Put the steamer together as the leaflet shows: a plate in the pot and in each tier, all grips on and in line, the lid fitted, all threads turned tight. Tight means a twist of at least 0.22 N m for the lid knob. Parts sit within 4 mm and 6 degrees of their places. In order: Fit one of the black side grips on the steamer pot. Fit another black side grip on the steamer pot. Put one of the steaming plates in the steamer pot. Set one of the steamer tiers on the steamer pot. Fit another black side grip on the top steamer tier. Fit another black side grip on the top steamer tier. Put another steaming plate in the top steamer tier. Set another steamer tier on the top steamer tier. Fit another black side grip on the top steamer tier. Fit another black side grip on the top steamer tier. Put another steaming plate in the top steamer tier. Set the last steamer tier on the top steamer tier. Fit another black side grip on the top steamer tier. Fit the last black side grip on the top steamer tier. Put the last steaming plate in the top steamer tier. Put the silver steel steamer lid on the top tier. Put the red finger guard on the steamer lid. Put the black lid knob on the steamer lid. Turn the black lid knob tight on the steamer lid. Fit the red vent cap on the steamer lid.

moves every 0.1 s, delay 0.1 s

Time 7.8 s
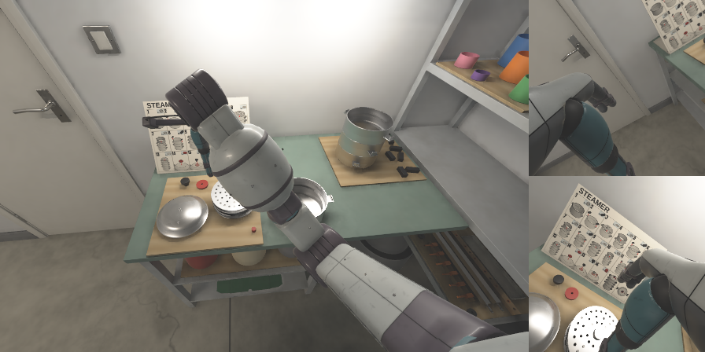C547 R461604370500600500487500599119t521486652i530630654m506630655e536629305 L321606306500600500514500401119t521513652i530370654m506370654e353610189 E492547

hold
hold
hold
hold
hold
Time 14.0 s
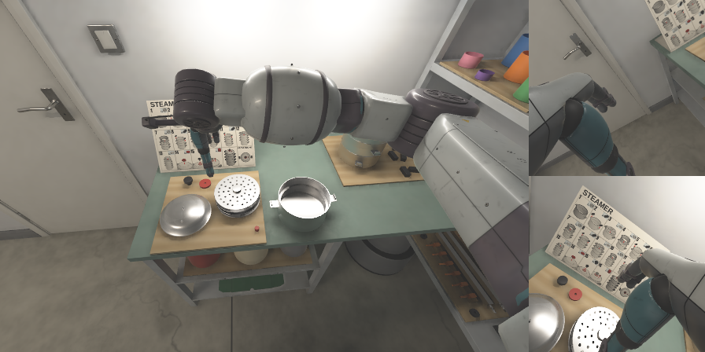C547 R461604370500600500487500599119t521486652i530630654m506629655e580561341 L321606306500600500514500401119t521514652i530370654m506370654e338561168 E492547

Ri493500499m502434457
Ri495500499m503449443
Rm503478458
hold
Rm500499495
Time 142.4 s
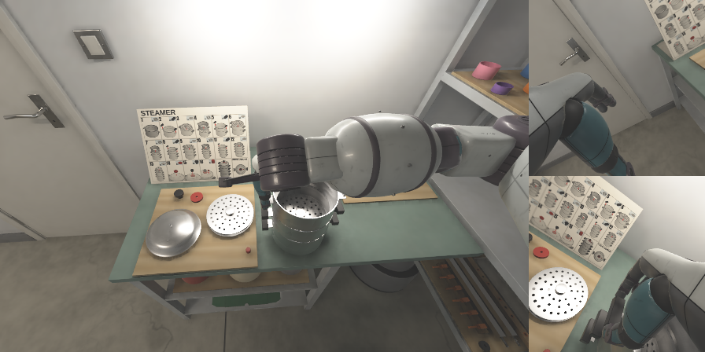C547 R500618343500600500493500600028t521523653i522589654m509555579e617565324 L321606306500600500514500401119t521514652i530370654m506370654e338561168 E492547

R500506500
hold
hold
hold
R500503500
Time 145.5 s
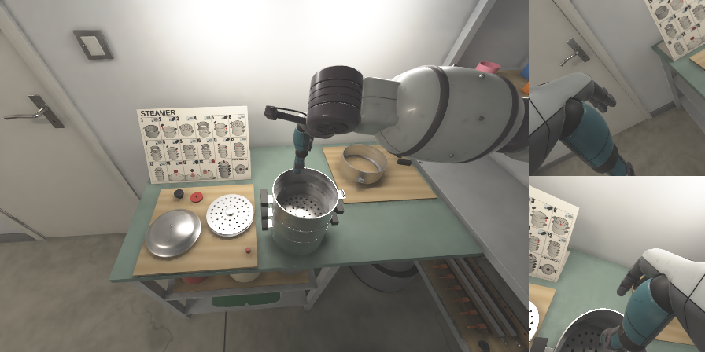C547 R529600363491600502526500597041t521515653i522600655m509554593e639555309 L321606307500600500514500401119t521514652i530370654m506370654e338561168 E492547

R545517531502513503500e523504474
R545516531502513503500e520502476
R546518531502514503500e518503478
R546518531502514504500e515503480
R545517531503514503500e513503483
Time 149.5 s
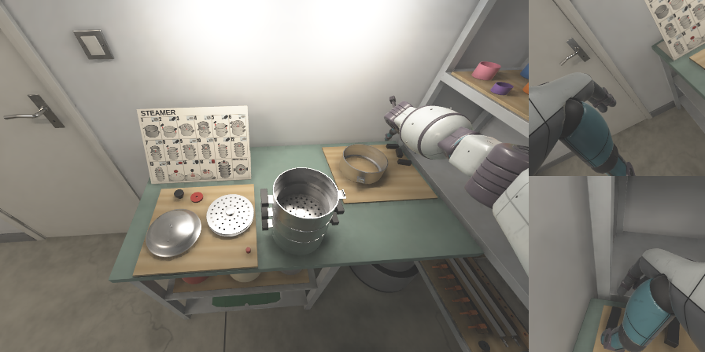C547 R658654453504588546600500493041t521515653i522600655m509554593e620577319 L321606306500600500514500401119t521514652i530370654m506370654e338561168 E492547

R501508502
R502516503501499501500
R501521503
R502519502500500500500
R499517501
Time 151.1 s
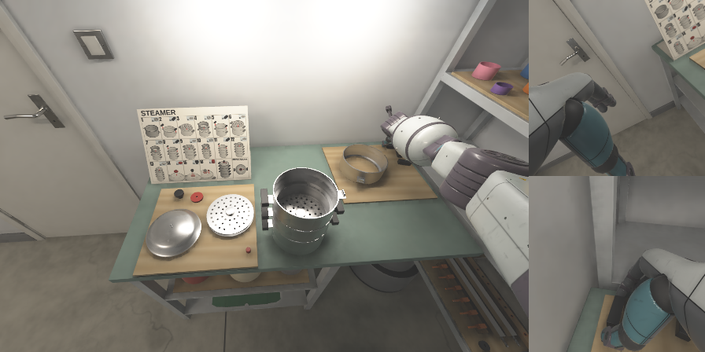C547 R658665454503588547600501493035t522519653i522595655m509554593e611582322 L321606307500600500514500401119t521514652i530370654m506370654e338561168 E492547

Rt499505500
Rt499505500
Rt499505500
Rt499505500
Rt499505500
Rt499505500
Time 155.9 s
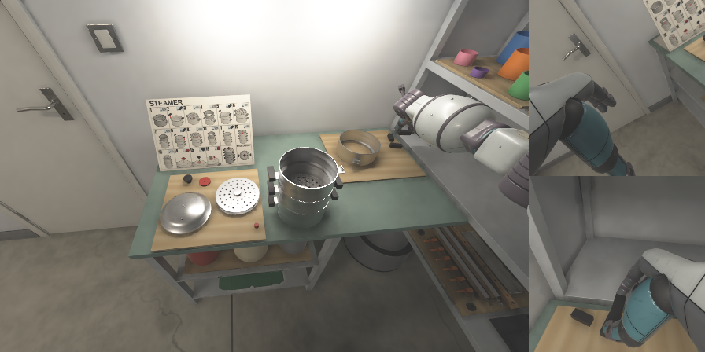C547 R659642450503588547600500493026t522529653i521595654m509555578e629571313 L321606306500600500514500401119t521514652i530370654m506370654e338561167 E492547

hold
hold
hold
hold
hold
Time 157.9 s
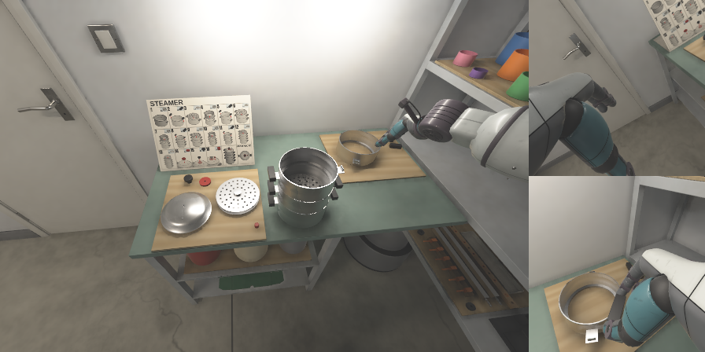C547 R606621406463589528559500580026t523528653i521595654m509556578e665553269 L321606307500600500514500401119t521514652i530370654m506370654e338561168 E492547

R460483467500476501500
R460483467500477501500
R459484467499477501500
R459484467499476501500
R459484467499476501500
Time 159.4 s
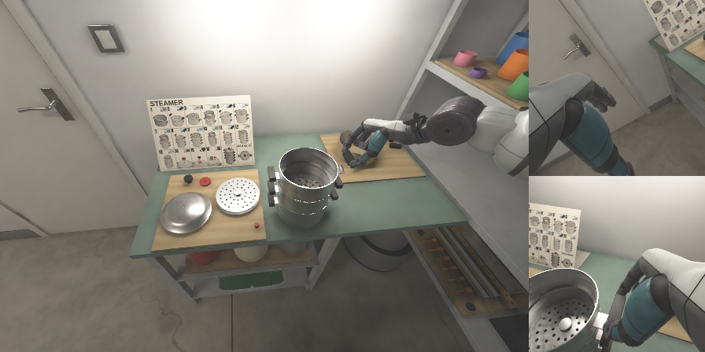C547 R567611374453588494488500599026t523528653i521595654m509556578e667548262 L321606307500600500514500401119t521514652i530370654m506370654e338561168 E492547

hold
hold
R493504494t500523494
R488508490
R489511491
R495510497
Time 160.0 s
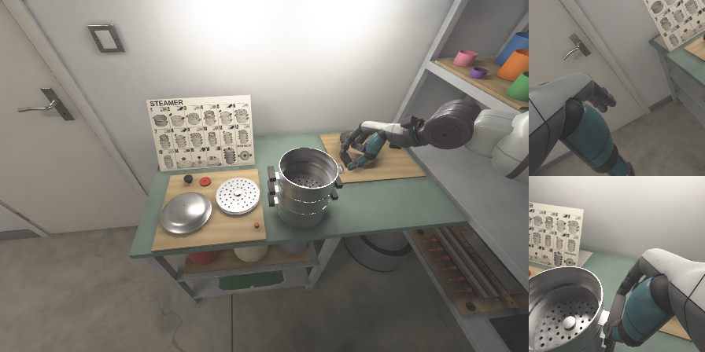C547 R564613371453588494488500599026t522529653i521595654m509556578e667549262 L321606307500600500514500401119t521514652i530370654m506370654e338561168 E492547

R499510500
R501508501
R501505500
hold
hold
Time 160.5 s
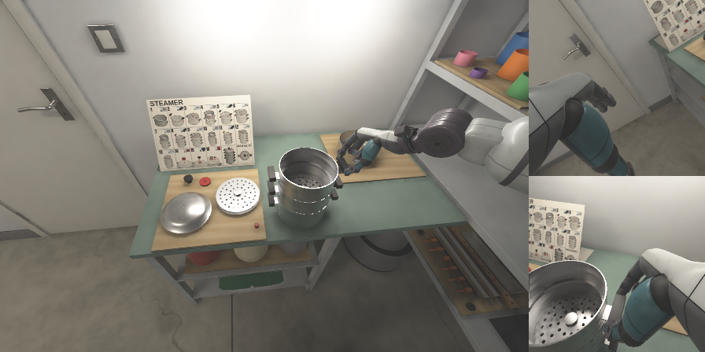C547 R563616371453588494488500599026t522529653i521595654m509556578e667549263 L321606307500600500514500401119t521514652i530370654m506370654e338561168 E492547

hold
R500503500
R500506500
R500507500
R500506500
R500504500
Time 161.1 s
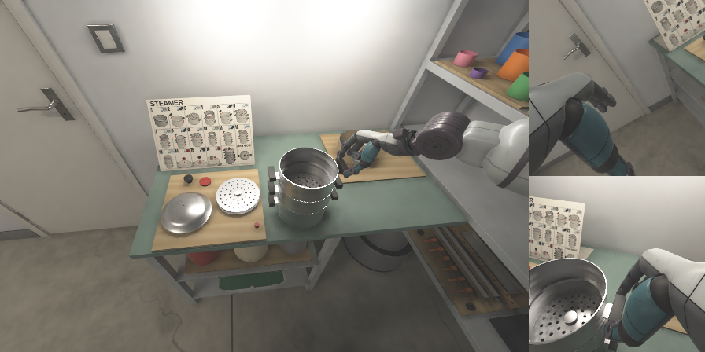C547 R563619371453588494488500599026t522529653i521595654m509556578e667550263 L321606307500600500514500401119t521514652i530370654m506370654e338561168 E492547

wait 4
R500503500
Rt502523495
hold
hold
R500501499
R500500499t501517496i502482497
R500499500t500506499i500494500
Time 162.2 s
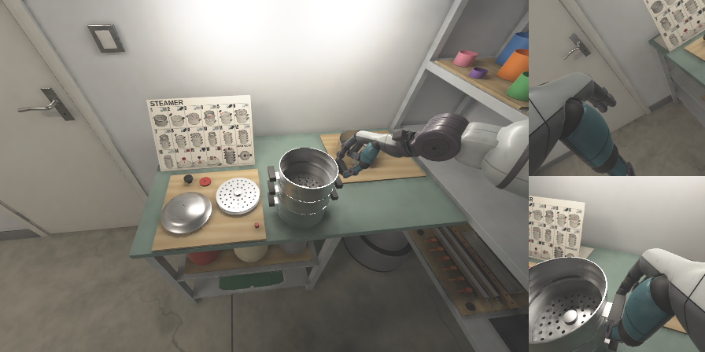C547 R564619371453588494488500599027t523528653i521595654m509556578e667550263 L321606307500600500514500401119t521514652i530370654m506370654e338561168 E492547

Rt500499500i500501500
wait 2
Rt500499500i501500500
Rt500497500i500502500
Rt500491500i500507500m500499504
Rt500490500m500498509
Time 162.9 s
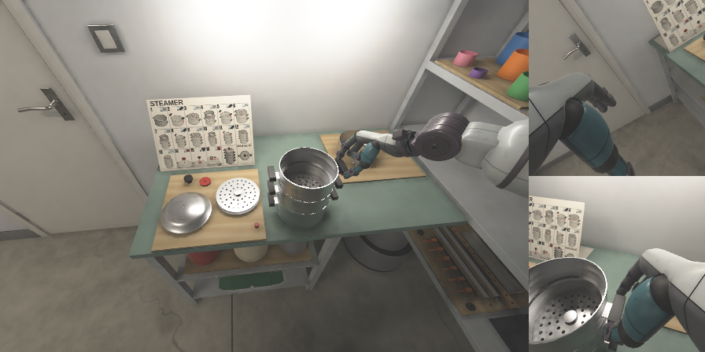C547 R564619371453588494488500599034t522523654i521600654m509556579e667550263 L321606307500600500514500401119t521514652i530370654m506370654e338561168 E492547

Rt499493500i500503500m500498509
Ri500499500m500500507
Ri500498500m500500505
Ri500497500m500500504
hold
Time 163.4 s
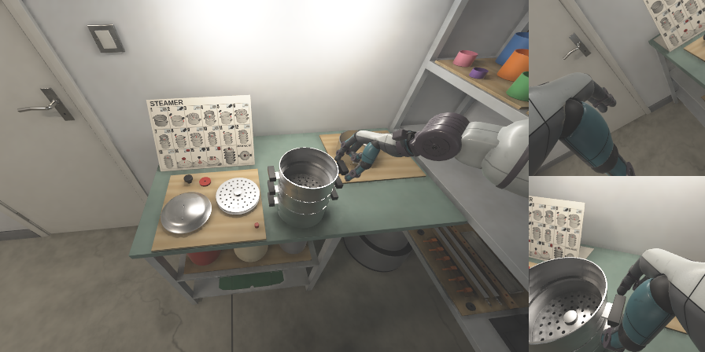C547 R563619371453588494488500599041t521516653i522601654m509554592e667550263 L321606307500600500514500401119t521514652i530370654m506370654e338561168 E492547

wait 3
L501501500
Rm500500501 L501502501
L502502501
L502502502500500499500e500504501
L503503502e500506503
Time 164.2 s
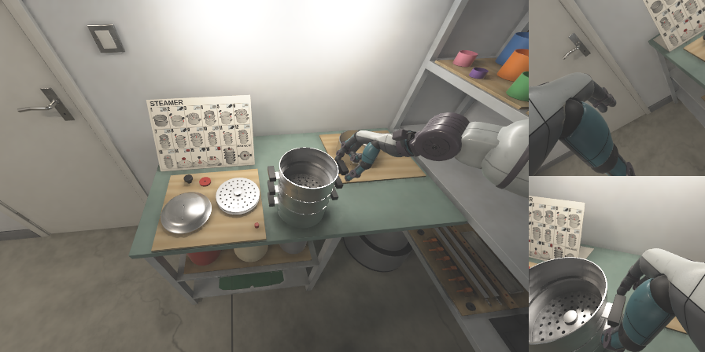C547 R563618371453588494488500599041t521516653i522600654m509554593e667550263 L322607307500600500514500401119t521514652i530370654m506370654e338561168 E492547

L504505502500500499500e500505503
L505504503500500499500e500504502
L505506503500500498500e500505502
L506506504e500506503
L507506504501499498500e501508502
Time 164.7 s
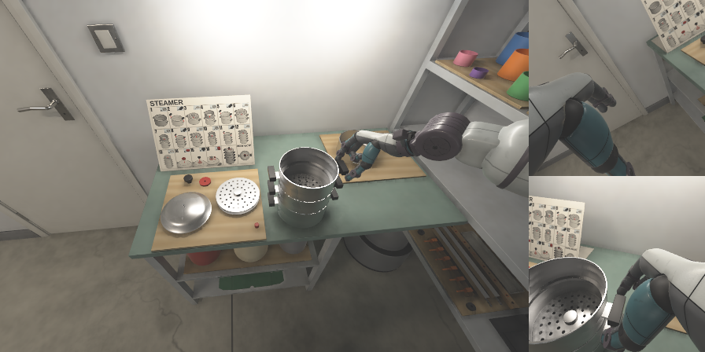C547 R564618371453588494488500599041t521516653i522600654m509554593e667550263 L324609308503600500514499401119t521514652i530370654m506370654e338564170 E492547

L508506505e501509503
L508509505500500498500e500508504
L509508506500500498500e500508505
R500500500 L510508507500500498500e500508506
L511508508500500498500e500509506
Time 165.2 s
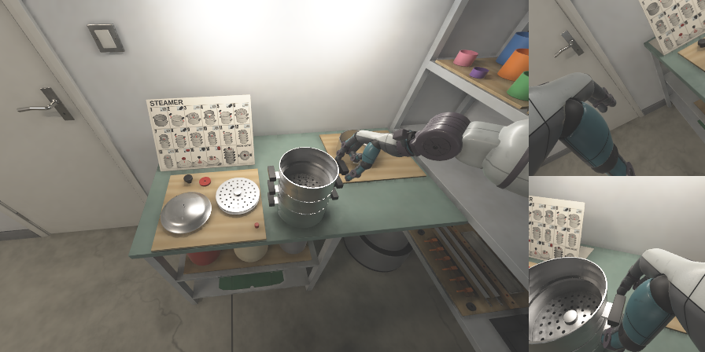C547 R563618371453588494488500599041t521516653i522600654m509554593e667550263 L329613311506600500515500401119t521514652i530370654m506370654e338568172 E492547

L512509508500500497500e500509506
L513509508501500497500e500509507
L514508509501501497500e500509507
L515509509e501513508
L515508511501500498500e501512509
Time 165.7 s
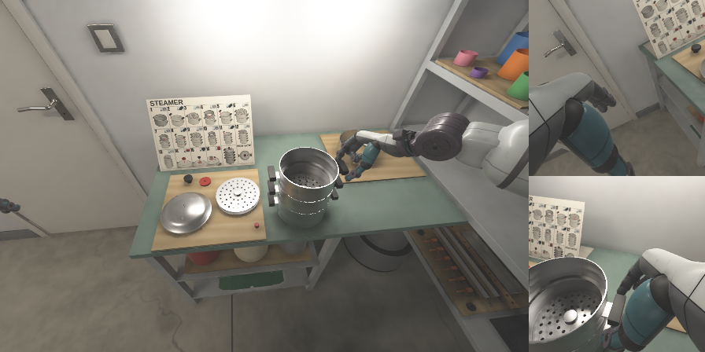C547 R563618371453588494488500599041t521516653i522600654m509554593e667550263 L336617316510599501514499401119t521514652i530370654m506370654e338573176 E492547

L516509512501500497500e500510510
L517510512500501497500e500511510
L518509512500501497500e500512511
L519507513501501497500e500510512
L520508513501501497500e501512512
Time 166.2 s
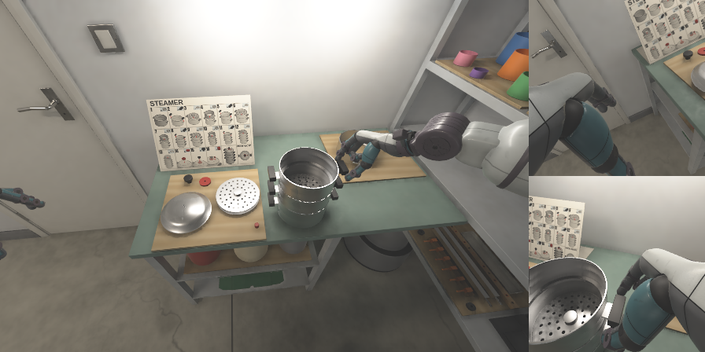C547 R564618371453588494488501599041t521516653i522600654m509554593e667550263 L345622322515599501513499401119t521514652i530370654m506370654e338578182 E492547

L521507514501501497500e501511513
L522507514500501497500e500511514
L523506515500501498500e500510515
L524506515500502498500e500511516
L524504515501502498500e501510516
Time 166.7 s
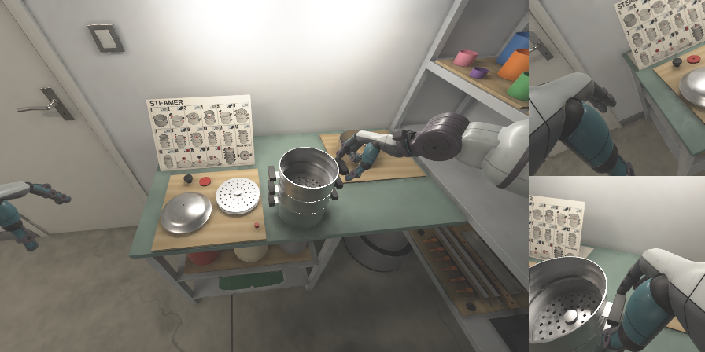C547 R563618371453588494488500599041t521516653i522600654m509554593e667550263 L356625329519598500511498401119t521514652i530370654m506370654e338583190 E492547

L525505515501502497500e501510516
L525503516501502497500e500507517
L525504515500502498500e500507518
L525503515500502499500
L526501515501502499500
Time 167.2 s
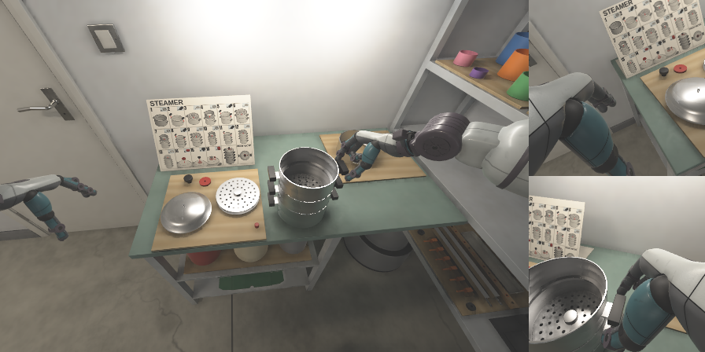C547 R563618371453588494488500599041t521516653i522600654m509554593e667550263 L369627337522597500507498400119t521514652i530370654m506370654e338586199 E492547

L527501515501502498500e500505519
L527500515501502498500e500503519
L526499514501503499500e499500519
L526499514501503500500e500501520
L526500513500503500500e500501520
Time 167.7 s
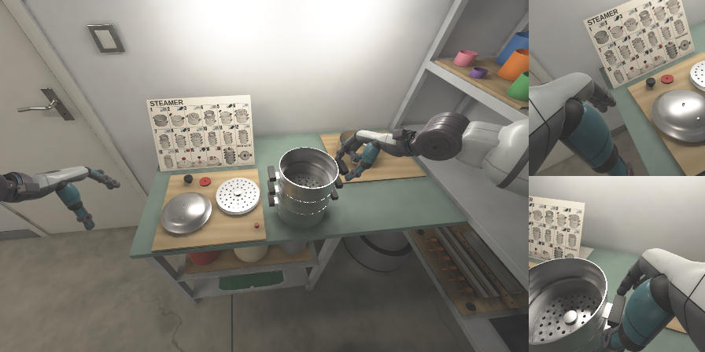C547 R563619371453588494488501599041t521516653i522600654m509554593e667550263 L383628345524597499502499400119t521514652i530370654m506370654e338587209 E492547

L525498513e500499520
L525497512500502500500e499498520
L524498511501503500500e499497519
L524497511501503500500e499496519
L522496511501502500500e499494519
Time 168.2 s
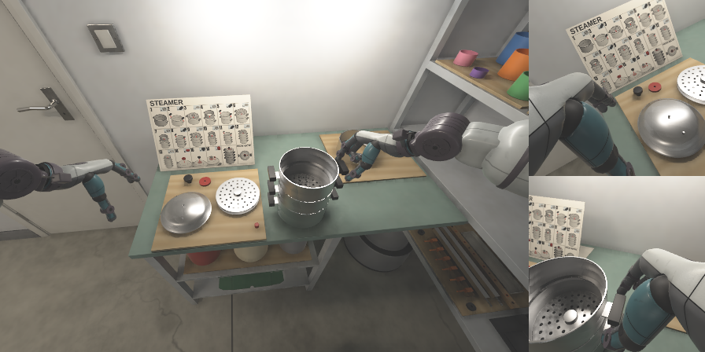C547 R563618371453588494488500599041t521516653i522600654m509554593e667550263 L396626351523597499498499400119t521514652i530370654m506370654e338586220 E492547

L522497510500502501500e500495520
L521497509500502501500e500493519
L520496508501503501500e500492518
L519497507500503502500e499491517
L518496507500502502500e499491517
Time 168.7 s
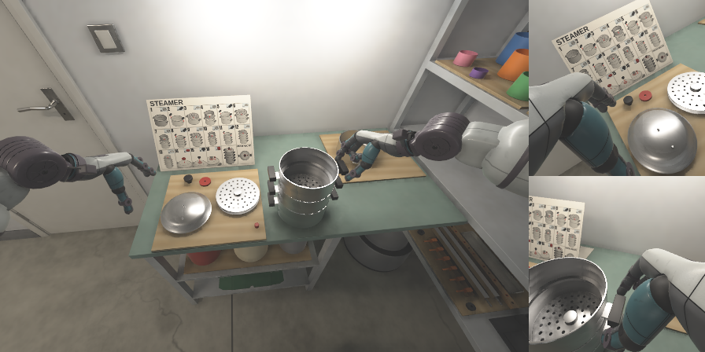C547 R563619371453588494488501599041t521516653i522600654m509554593e667550263 L406625355521598498494499400119t521514652i530370654m506370654e338583230 E492547

L517495507501502502500e499490516
L516497506501502502500e499490515
L514496505500502502500e499489515
L513495505500501502500e499488514
L512497504500501502500e499488513
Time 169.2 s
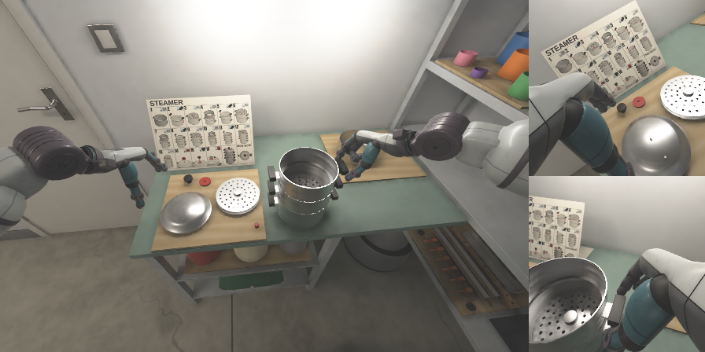C547 R563618371453588494488500599041t521516653i522600654m509554593e667550263 L415623359516599498491499400119t521514652i530370654m506370654e338578238 E492547

L511497504501501502500e500488513
L510497504501501503500e500489512
L509496503500501503500e500488512
L508497503500501502500e500488511
L507497503500501502500e499488510
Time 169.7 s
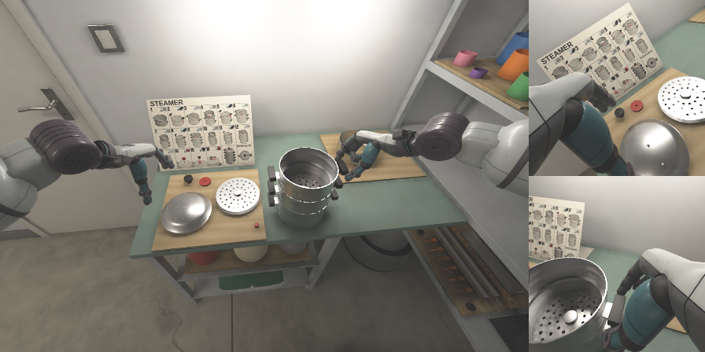C547 R563619371453588494488500599041t521516653i522600654m509554593e667550263 L419621360512599498489499401119t521514652i530370654m506370654e337572245 E492547

L506497502501501502500e500489509
L505497502501501503500e500488509
L504497502e500488508
L504498502500500502500e500489508
L503498501500500503500e500490507
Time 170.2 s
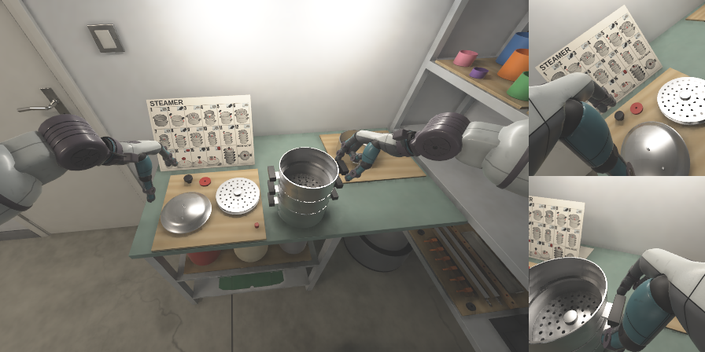C547 R563618371453588494488500599041t521516653i522600654m509554593e667550263 L421620361507600499488500401119t521514652i530370654m506370654e337566249 E492547

L503497501e500490506
L502498501500501502500e500490506
L501498501500501502500e500491505
L501498501500500502500e500491505
L501498501501500502500e500492504
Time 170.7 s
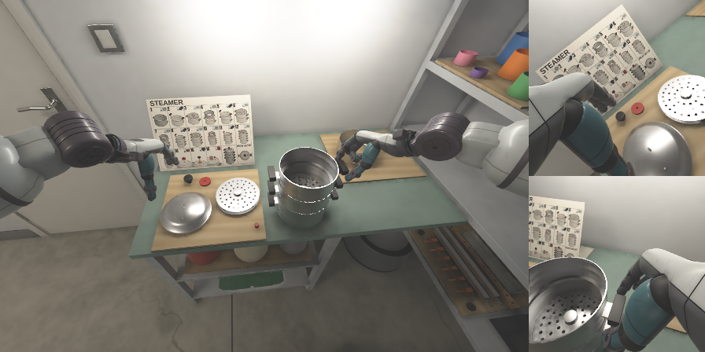C547 R563618371453588494488500599041t521516653i522600654m509554593e667550263 L422619362504600499488500401119t521514652i530370654m506370654e337561252 E492547

Le500492503
L500499501500500502500
hold
L500499500500500501500e500495502
Le499494500
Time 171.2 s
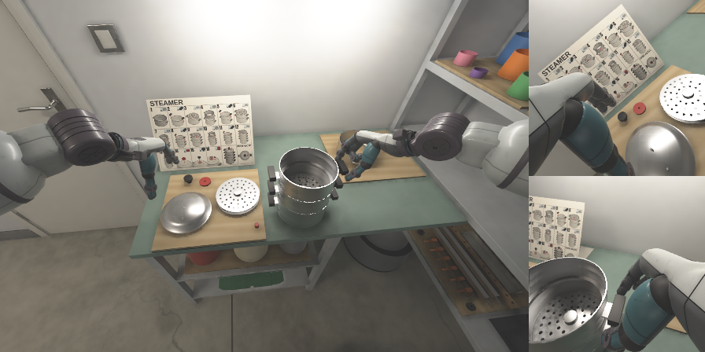C547 R564618371453588494488500599041t521516653i522600654m509554593e667550263 L422618362501600500488500401119t521514652i530370654m506370654e337558253 E492547

L500498501500500501500
L500500500500500501500
Le500496501
hold
hold
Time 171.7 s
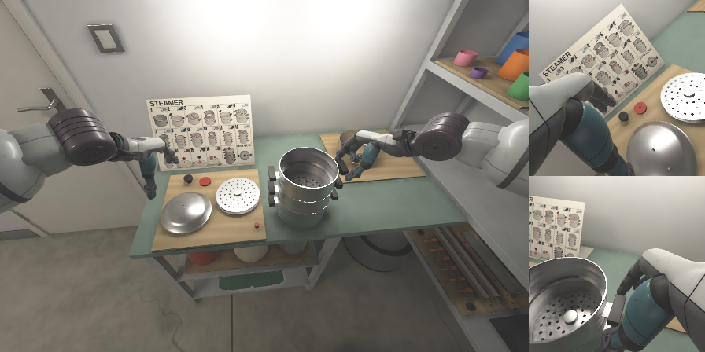C547 R563619371453588494488500599041t521516653i522600654m509554593e667550263 L422618363500600500487500401119t521514652i530370654m506370654e337556254 E492547

L500500500
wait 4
Li501500500m501500500
Li503500500m502500500
Li503500500m503500500
hold
hold
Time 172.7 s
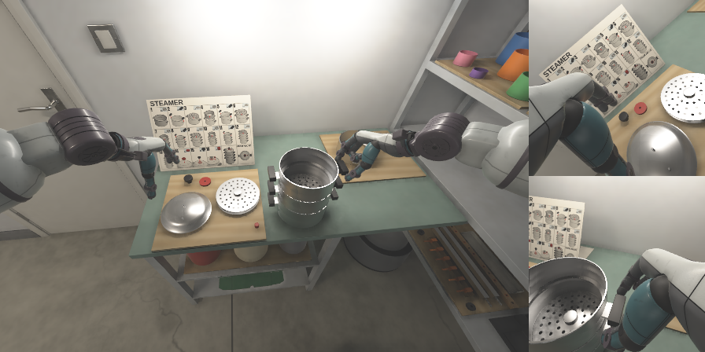C547 R563619371453588494488500599041t521516653i522600654m509554593e667550263 L422618363500600500488500401119t521514652i533371654m509370654e337556254 E492547

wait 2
R500487500 L510505503i501503501m500501500
R502476502501500499500t500501500i500498500 L521511508t500496501i501507501m500504500
R511475511503500497500t500505500i500495500 L534518512t500493501i500510501m500508500
R522486522506500495500t500508500i500492500 L541522515t500490501i500510500m500510500
R531499531508500493500t500510500i501490501 L545524517t500490500i500509499m500510500e524518540
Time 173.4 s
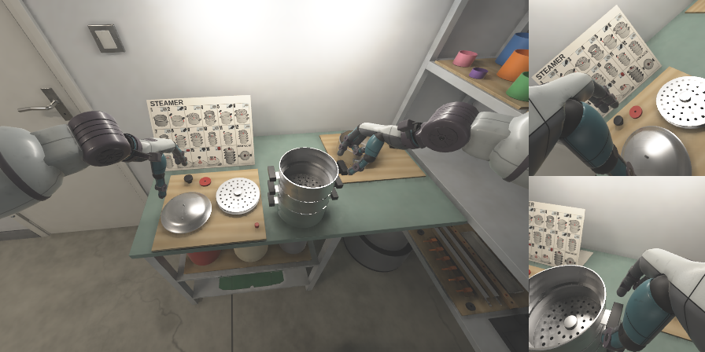C547 R566611374456590496488498599036t522518654i522596654m509554593e668548263 L432623366500600500488500401109t522508653i534380655m509376654e344562265 E492547

R534510535510500492500t500511500i501489501 L545524517t500490500i500510500m500510500e526517540
R535516536511500492500t500510500i501490500 L545523516t500490500i500510500m500510500e528518538
R535517536511500492500t500504500i501495500 L545523515t500490500i500510500m500511500e530520536
R535517535511500492500t500504500i500497500 L544523516t500489500i500510500m500511500e532519534
R536519535511500492500t500502499i500496499 L544525516t500489500i500510500m500511500e533520532
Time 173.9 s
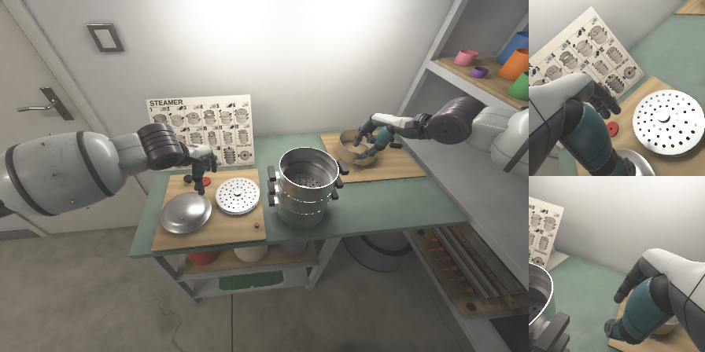C547 R586617394470594514485481597016t521532654i523583655m509554593e666551265 L457637375500600499488499401073t522490653i534398655m509395654e358571284 E492547

R536519536512500492500t500509498i501490498m500500497 L543525516t500489500i500505500m500511500e534520529
R536519536512501492500t500502500i500499500m500501500 L539527514t500490500i500505500m500505500e532521525
R535520535512501492500t500503499i500497499m500500499e495507512 L527525510t500498500i500505500m500505500e524517516
R535522534511500492500t500498501i499505501m500500501 L515521505t500498500i500504500m500504500
R532524533512500493500 L505512501t500499500i500501500m500502500
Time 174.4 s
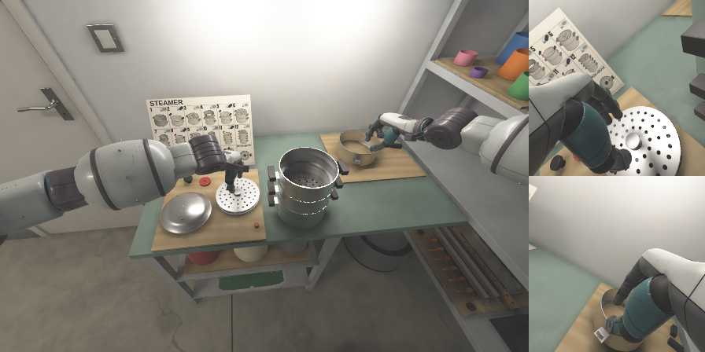C547 R603626410481594530482467593008t522537652i524577654m509554592e663554271 L473648381500600499488499401052t522479653i533407655m509406654e372580295 E492547

R528530528511500493500t500498501 Lt500487498i500505499m500505498
R519531518508500495500i500501500 L499500500t500498500i500501500m500501500
R510526510505500497500 Lt500496500i500502500m500502500
R504516504 Lt500505501i500498501m500498501
Li500498500
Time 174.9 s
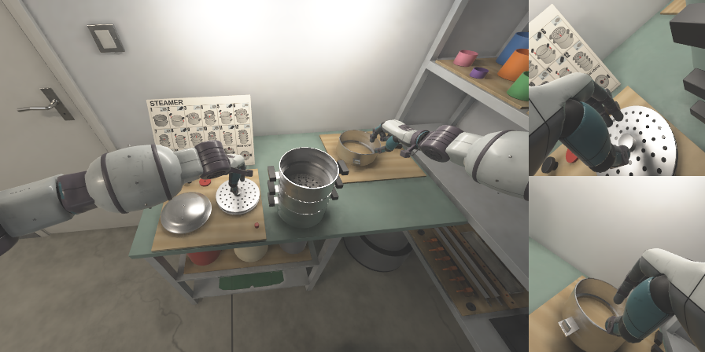C547 R614640421489590542478457587012t521535653i523581655m509554592e660563275 L474650381500600500488500401043t522473653i534410655m509409654e372581295 E492547

Lt500503500
hold
hold
hold
hold
R499501501
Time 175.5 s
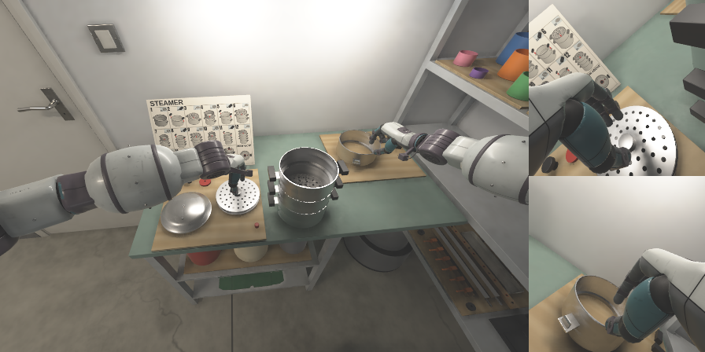C547 R614640422489590542478456587012t521535653i523581655m509554592e660564275 L474650381500600500488500401048t521476653i534408654m509408654e372581295 E492547

hold
hold
hold
L498509499
L497518499
R500500500 L497522499
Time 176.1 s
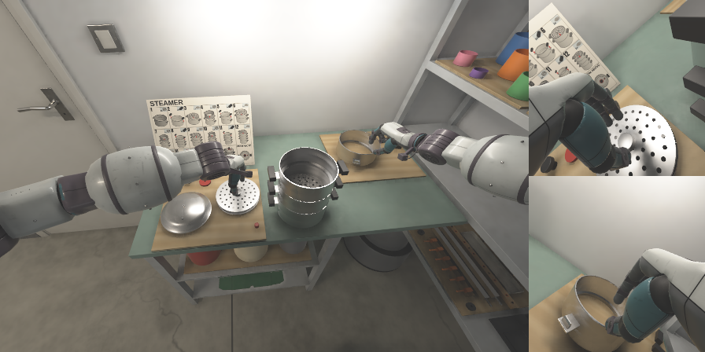C547 R614640422489590542478456587012t521535653i523581655m509554592e660564275 L473654381500600500487500401048t521476653i534408654m509408654e372583294 E492547

L498519500
L499514500
L500511499e502503500
hold
hold
